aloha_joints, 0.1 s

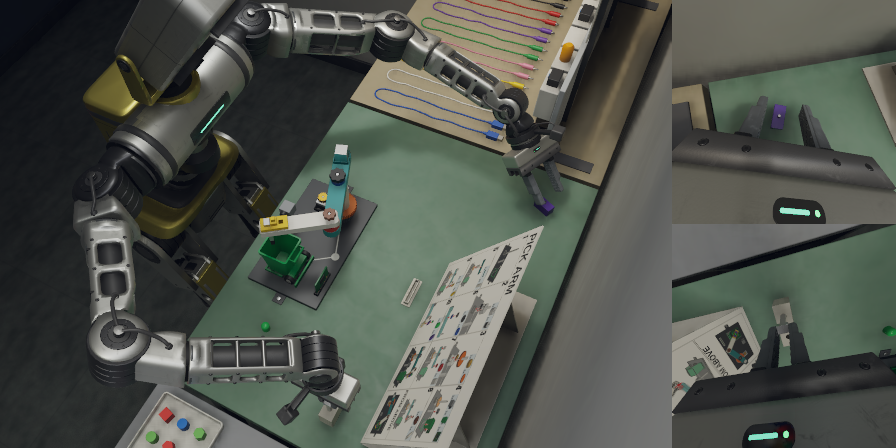R joints 100 49 -117 87 -82 72 -55, 494 -291 89, 0 0 -100, -100 -1 0, 15. L joints 72 40 -84 47 -73 35 -32, 692 322 64, 64 -30 -71, -43 -90 0, 45. Torso joints 404. Base. Camera 739 -546 1231, -31 43 -85, 88 48 -7
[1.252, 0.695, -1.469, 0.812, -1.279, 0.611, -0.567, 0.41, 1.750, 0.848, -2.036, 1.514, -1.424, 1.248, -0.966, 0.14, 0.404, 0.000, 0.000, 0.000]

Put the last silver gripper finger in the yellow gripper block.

[1.252, 0.696, -1.469, 0.814, -1.279, 0.610, -0.566, 0.41, 1.789, 0.855, -2.034, 1.526, -1.405, 1.282, -0.967, 0.00, 0.404, 0.000, 0.000, 0.000]
